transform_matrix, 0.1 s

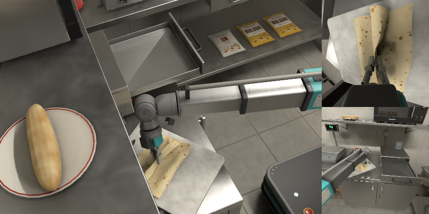R 837 -147 47, 5 44 -90, 56 -76 -34, 3. Camera 959 414 1055, -17 -59 -79, -93 36 -8
matrix: 0.830 0.556 0.051 0.837 0.480 -0.757 0.443 -0.147 0.285 -0.343 -0.895 0.047; gripper: 0.003

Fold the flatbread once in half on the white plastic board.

matrix: 0.830 0.556 0.051 0.838 0.480 -0.757 0.443 -0.149 0.285 -0.343 -0.895 0.046; gripper: 0.020
